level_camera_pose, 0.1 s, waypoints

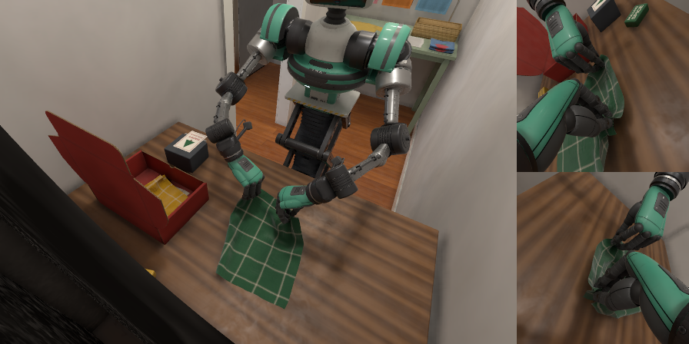R 1 621 539, 0 100 -1, 80 -1 -60, 0, tips 14 35 126, 22 50 125, 4 50 127, -13 47 121, -27 49 110. L 114 619 459, -1 100 -1, 92 1 -38, 0, tips 15 -38 126, 21 -50 126, 4 -50 125, -13 -47 122, -28 -49 109. Base. Camera 694, 3 70 71, 100 -4 0
R500655385500600499580499440000t500500500i500500500m500500500r500500500l500500500 L528655365499600499592501462000t500500500i500500500m500500500r500500500l500500500 B500500500

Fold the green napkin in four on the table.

R501655385t502516495i499493498m500495497 Lt501485495i499508497m501504498
